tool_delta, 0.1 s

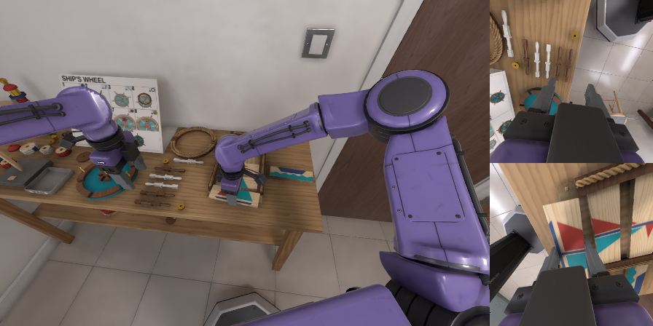R -34 543 336, 0 100 0, 22 0 97, 49. L -308 411 317, 0 100 0, -11 0 -99, 59. Base. Camera 594, 0 75 66, 100 0 0

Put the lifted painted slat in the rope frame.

R502500511500500489490 L500500500 B500500500
